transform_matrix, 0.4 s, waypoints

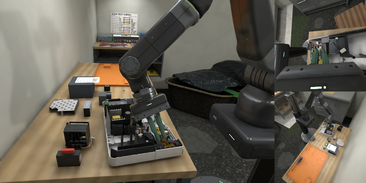R 455 117 48, -39 36 -85, 92 18 -34, 10. Camera 566 523 379, -7 -91 -41, -100 6 5
matrix: -0.028 0.922 -0.387 0.455 0.916 0.179 0.360 0.117 0.401 -0.345 -0.849 0.048; gripper: 0.010

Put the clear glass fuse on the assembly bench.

matrix: 0.021 0.891 -0.453 0.456 0.912 0.169 0.375 0.121 0.411 -0.421 -0.809 0.051; gripper: 0.008
